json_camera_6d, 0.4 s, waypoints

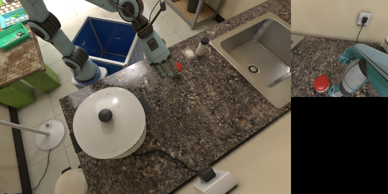R 108 -154 618, 46 23 86, 30 87 -40, 88, tips 18 3 148, 25 109 149, 5 108 149, -15 109 145, -33 111 128. Camera 649, -3 -41 -91
{"arm": {"position": [0.108, -0.154, 0.618], "rotation": [0.835, -0.441, -0.330, 0.300, 0.866, -0.400], "gripper": 0.088, "thumb": [0.018, 0.003, 0.148], "index": [0.025, 0.109, 0.149], "middle": [0.005, 0.108, 0.149], "ring": [-0.015, 0.109, 0.145], "little": [-0.033, 0.111, 0.128]}}

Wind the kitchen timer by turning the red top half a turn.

{"arm": {"position": [0.133, -0.161, 0.661], "rotation": [0.754, -0.598, -0.273, 0.492, 0.789, -0.369], "gripper": 0.088, "thumb": [0.018, 0.003, 0.148], "index": [0.025, 0.109, 0.149], "middle": [0.005, 0.108, 0.149], "ring": [-0.015, 0.110, 0.145], "little": [-0.033, 0.111, 0.128]}}
